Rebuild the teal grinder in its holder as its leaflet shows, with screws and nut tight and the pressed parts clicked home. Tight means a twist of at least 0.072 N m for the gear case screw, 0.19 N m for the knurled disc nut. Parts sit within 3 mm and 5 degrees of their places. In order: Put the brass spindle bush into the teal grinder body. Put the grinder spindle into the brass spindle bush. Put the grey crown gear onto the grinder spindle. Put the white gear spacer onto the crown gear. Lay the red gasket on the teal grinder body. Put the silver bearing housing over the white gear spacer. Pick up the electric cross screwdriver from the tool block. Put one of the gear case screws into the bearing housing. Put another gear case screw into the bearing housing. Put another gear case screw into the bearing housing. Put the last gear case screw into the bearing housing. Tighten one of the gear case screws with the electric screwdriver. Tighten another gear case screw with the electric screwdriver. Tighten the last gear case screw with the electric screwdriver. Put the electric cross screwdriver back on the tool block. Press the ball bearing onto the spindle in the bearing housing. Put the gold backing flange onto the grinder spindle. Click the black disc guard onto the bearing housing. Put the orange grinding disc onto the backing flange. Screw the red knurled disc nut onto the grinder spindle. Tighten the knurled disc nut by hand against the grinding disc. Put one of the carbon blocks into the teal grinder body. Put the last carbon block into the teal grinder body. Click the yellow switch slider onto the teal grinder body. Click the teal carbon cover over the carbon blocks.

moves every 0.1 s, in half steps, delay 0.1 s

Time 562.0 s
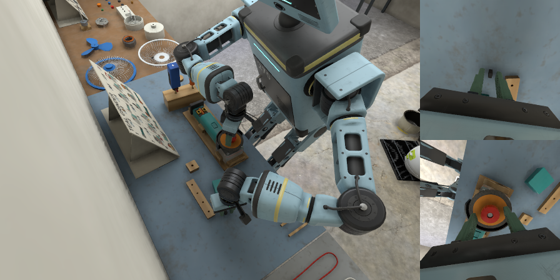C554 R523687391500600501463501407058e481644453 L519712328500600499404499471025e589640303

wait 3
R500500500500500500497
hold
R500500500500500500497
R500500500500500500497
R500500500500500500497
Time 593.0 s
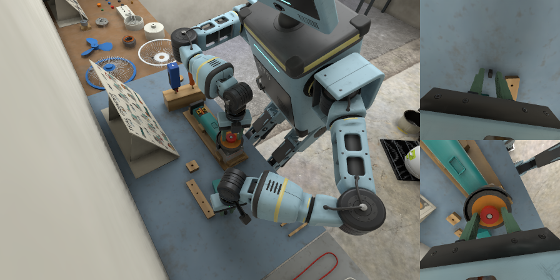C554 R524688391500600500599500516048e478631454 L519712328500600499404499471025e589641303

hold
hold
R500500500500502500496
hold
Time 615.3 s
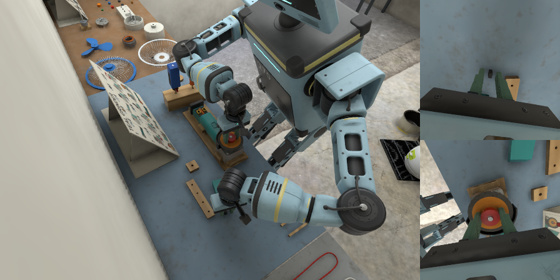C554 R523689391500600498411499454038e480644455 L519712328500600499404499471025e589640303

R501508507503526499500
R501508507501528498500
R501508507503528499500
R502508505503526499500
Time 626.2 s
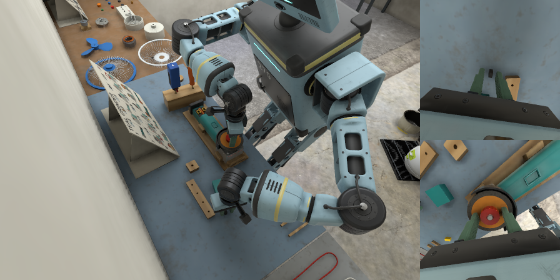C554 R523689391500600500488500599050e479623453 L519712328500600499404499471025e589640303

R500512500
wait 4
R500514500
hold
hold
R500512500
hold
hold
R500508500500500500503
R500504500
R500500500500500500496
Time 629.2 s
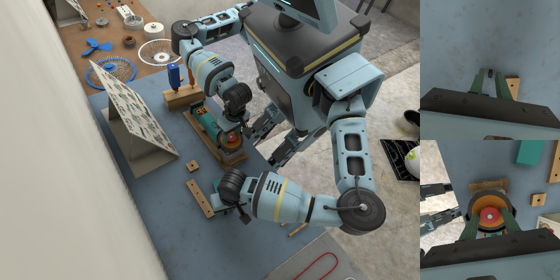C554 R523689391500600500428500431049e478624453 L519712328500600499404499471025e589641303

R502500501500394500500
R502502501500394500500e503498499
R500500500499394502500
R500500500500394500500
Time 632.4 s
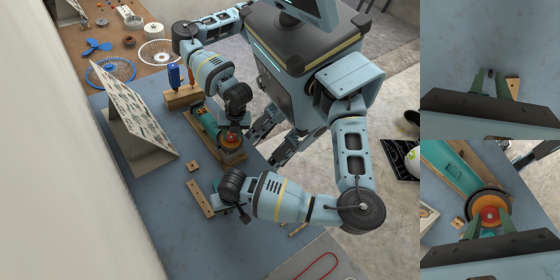C554 R523688391500600500600500498039e479624453 L519712328500600499404499471025e589640303

R501502498500550500500
R501502498500552500500
R501502498500552500500
R501502498500550500500
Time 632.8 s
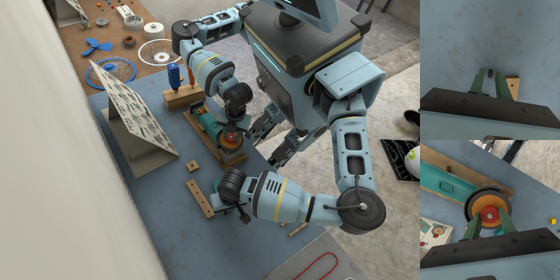C554 R523688391500600500594500466039e479624453 L518712328500600499404499471025e589640303

R501502498500550500500e500496500
R501502498500552500500
R501502498500552500500
R501502498500552500500
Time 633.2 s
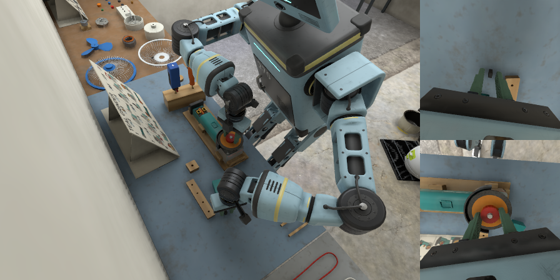C554 R523688391500600500575500434039e479624453 L519712328500600499404499471025e589640303

R501502498500550500500
R501502498499550502500
R501502498499550502500e500494500
R501502498500552500500
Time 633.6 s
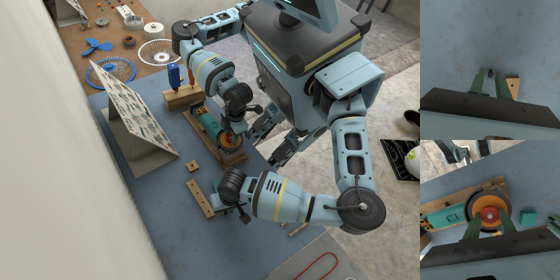C554 R523688391499600500540500408039e479624453 L519712328500600499404499471025e589640303

R501502498498552499500
R501502498498550499500
R501502498500550500500
R501502498500552500500e501496498
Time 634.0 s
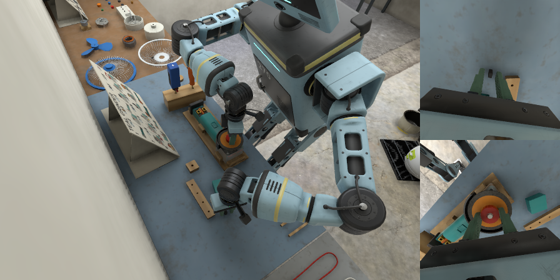C554 R523688391500600500504500400039e479624453 L519712328500600499404499471025e589640303

R501502498500552500500
R500500500500494500500
hold
hold
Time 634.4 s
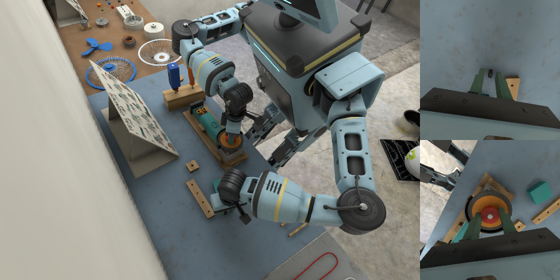C554 R523688391500600500490500400038e479624453 L519712328500600499404499471025e589640303

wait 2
R500500500500500500500
R500500500500502500500
R500500500500504500500
R500500500500504500500
hold
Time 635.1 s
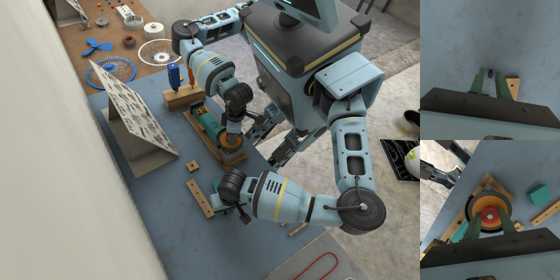C554 R523688391500600500490500400038e479624453 L519712328500600499404499471025e589640303

hold
R500500500500502500500
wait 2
R500500500500504500500
R500500500500508500500
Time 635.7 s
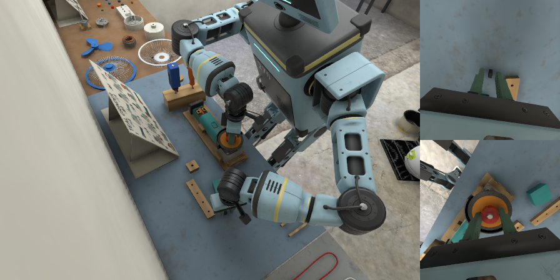C554 R523688391500600500489500401038e479624453 L519712328500600499404499471025e589640303

R500500500500508500500
R500500500500508500500
hold
hold
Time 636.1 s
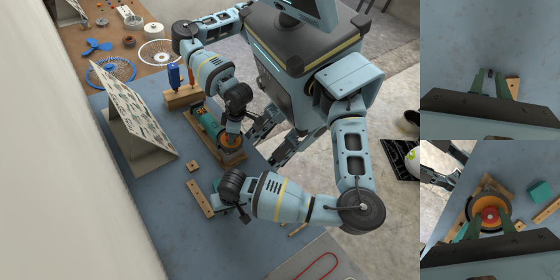C554 R523688391500600500485500401038e479624453 L519712328500600499404499471025e589640303

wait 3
R500500500500504500500
R500500500500508500500
R500500500500510500500
R500500500500508500500
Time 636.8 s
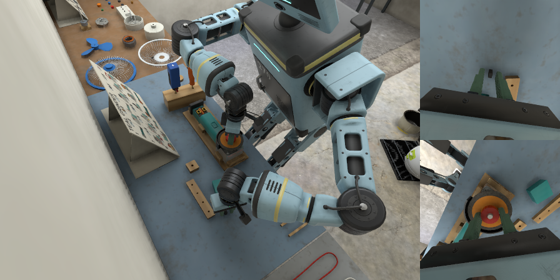C554 R523688391500600500482500402038e479624453 L519712328500600499404499471025e589640303

hold
hold
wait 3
R500500500500506500500
R498500499500508500500
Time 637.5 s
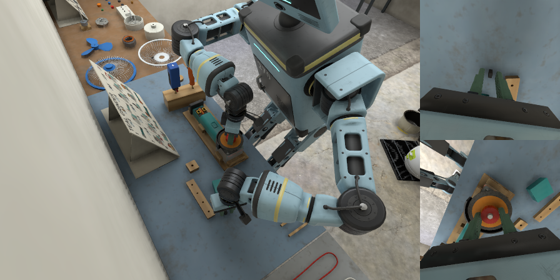C554 R523688391500600500479500402038e479624453 L519712328500600499404499471025e589640303

R498500499500508500500
R498500499500508500500
hold
R498500499500504500500
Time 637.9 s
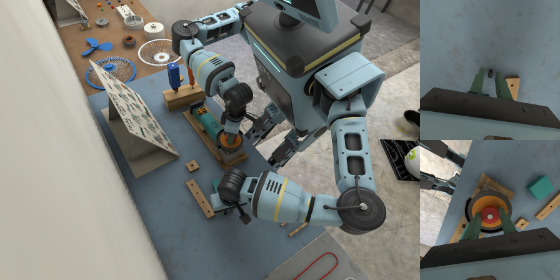C554 R523688391500600500475500403038e479624453 L519712328500600499404499471025e589640303

hold
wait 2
R498500499500504500500
R498500499500508500500
R500500500500510500500
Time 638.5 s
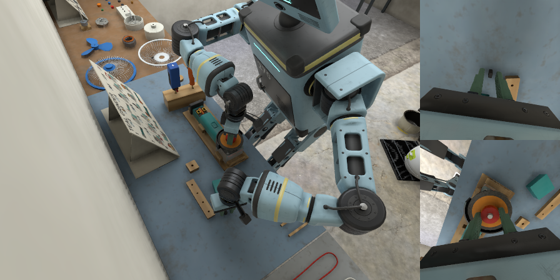C554 R523688391500600500473500404038e479624453 L519712328500600499404499471025e589640303

R500500500500508500500
R500500500500508500500
R500500500500508500500
hold
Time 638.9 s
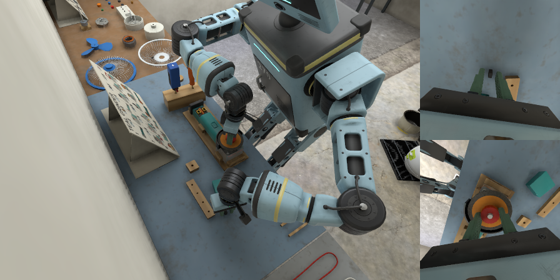C554 R523688391500600500469500405038e479624453 L519712328500600499404499471025e589640303

hold
hold
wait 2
R500500500500502500514
R500500500500502500512
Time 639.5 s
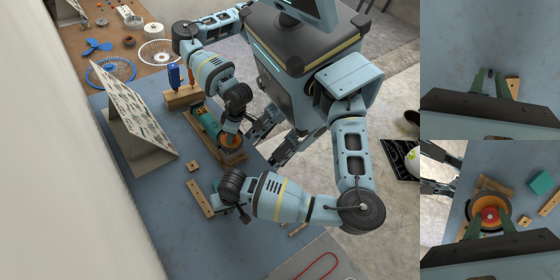C554 R523688391500600500467500405039e479624453 L519712328500600499404499471025e589640303

hold
hold
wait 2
L499500502500500500496
L497500501500498500500
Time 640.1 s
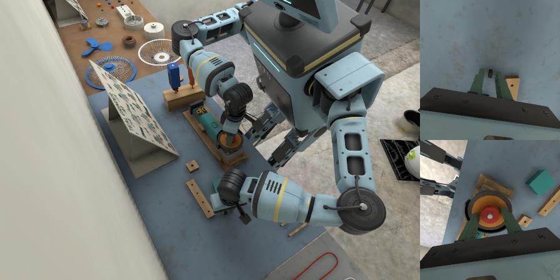C554 R523688391500600500467500406050e479624453 L519712328500600499404499471025e589640303

L497500501500498500496
hold
L500500500500500500496
hold
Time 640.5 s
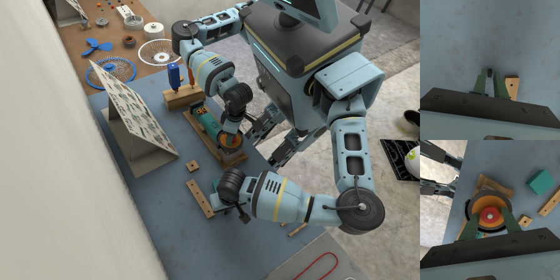C554 R523688391500600500467500406050e479624453 L518712328500600499405499470013e589640303

L501500498500500500496
hold
L500500500500500500497
hold
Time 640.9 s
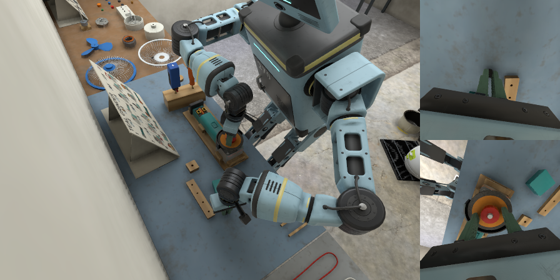C554 R523688391500600500467500406050e479624453 L518712328500600499405499470008e589640303

hold
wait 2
R500494500
R500486500500500500503
R499474502
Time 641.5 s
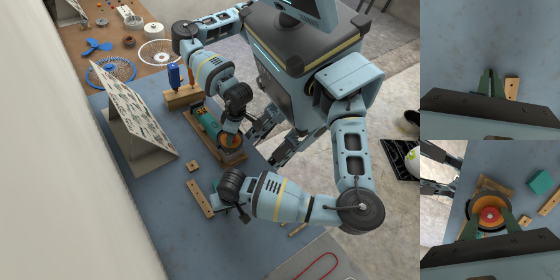C554 R523687391500600500467500406051e479624453 L518712328500600499405499470007e589640303

R497464505500500500493
R493452512500502500500 L500496500
R485442523500504500496 L500490500
R474442543500508500500e477462545 L500480500
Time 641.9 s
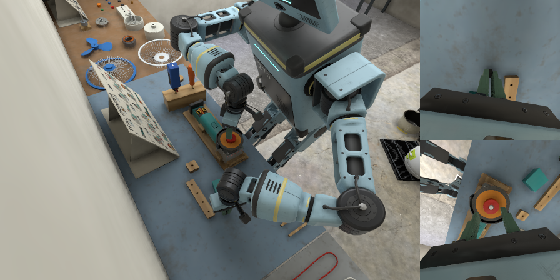C554 R522679393500600500466500406042e478620455 L518711328500600499405499470007e589640303

R467448559500514500497 L499472502
R460456572500522500500 L495462509
R455464580500528500500 L493454517
R453470584500530500500 L491450529500498500500
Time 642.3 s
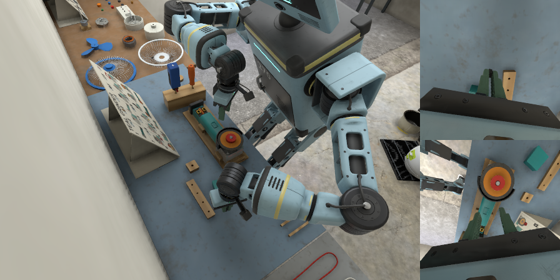C554 R514668406500600499454499411040e472613468 L518705329499600499405499470007e589638303

R455470585503530499495e477476597 L489448540
R452470585503530499500 L485446547501498498500
R452470585500530500500 L480444555
R455474585501530498500 L481452563501498498500
